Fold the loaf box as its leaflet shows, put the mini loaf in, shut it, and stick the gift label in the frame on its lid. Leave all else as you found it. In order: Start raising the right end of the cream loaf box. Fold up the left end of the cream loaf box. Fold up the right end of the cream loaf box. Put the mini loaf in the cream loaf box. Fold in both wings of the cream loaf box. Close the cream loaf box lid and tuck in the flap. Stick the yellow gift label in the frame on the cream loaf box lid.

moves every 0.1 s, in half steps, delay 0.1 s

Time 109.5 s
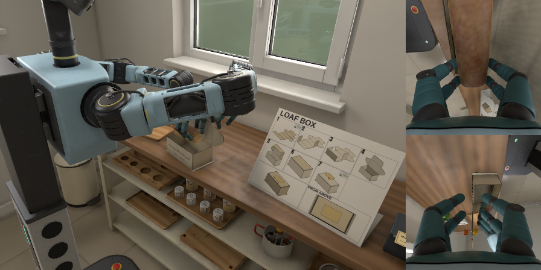C529 R523624508476594525425498434028t518478631i519522631m481522631r481478631e523564418 L496643515524597503577479561044t519529631i519469631m481471630r481528631e421595551

hold
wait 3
L496498502
hold
Lm500501500r500498499
hold
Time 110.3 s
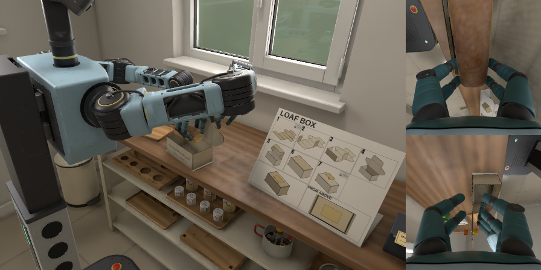C529 R523624508476594525425498434028t518478631i519522631m481522631r481478631e523564418 L496643516524597503576479561044t519529631i519469631m481471630r481528631e421595551

hold
L499514506492500487500
L498528514483500476500
L496542521474500469500
L493544523470500469500e422540537
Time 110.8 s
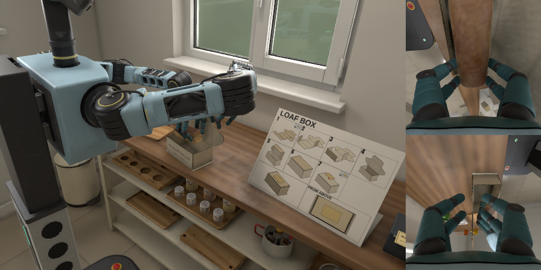C529 R523624508476594525425498434028t518478631i519522631m481522631r481478631e523564418 L496646517533594497574476562044t519529631i519469631m481471630r481527630e416598554

L490544521468500471500
L490542517473500475500
L489538513480500482500
L491532509486500487500
L495522505
